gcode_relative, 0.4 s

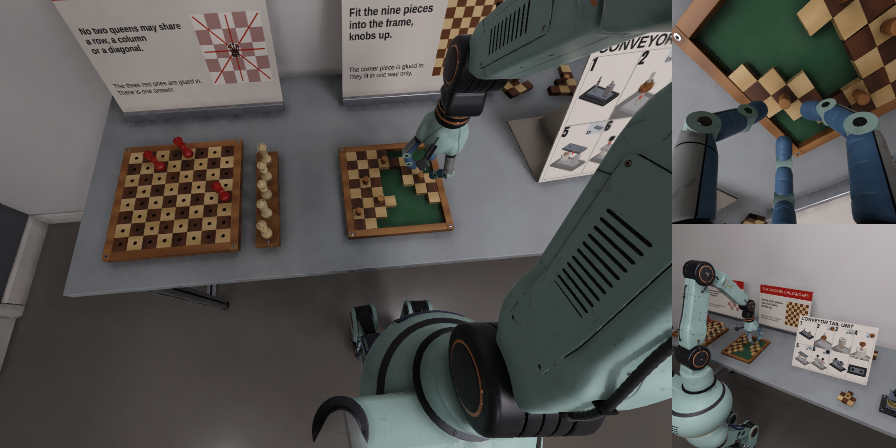R 365 -27 79, -1 -1 -100, 93 38 -1, 37, tips 0 -27 147, 23 13 147, -23 13 146. Base. Head -5 69. Camera 29 205 627, 36 -3 -93, -9 -100 0

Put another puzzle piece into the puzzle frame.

G91 G1 X2.9 Y-0.4 Z39.6
